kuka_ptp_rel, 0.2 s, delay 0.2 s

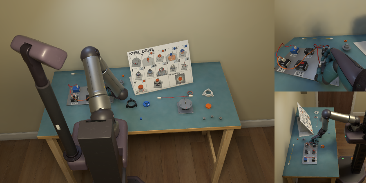R joints -12 67 -25 113 -46 -70 80, 518 84 39, 5 71 -70, 100 -7 0, 16, tips 17 25 106, 17 69 107, 7 44 74, -10 40 70, -22 39 58. Torso joints 793. Base. Camera -791 -227 1429, 69 4 -72, -1 -100 -7

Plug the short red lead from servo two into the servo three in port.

PTP_REL {A1 0.38, A2 -0.69, A3 -0.53, A4 0.37, A5 -0.94, A6 -0.22, A7 0.36}
GRIP(15.9)
SET_ring({ring_x 0.0, ring_y -0.7, ring_z -1.4})
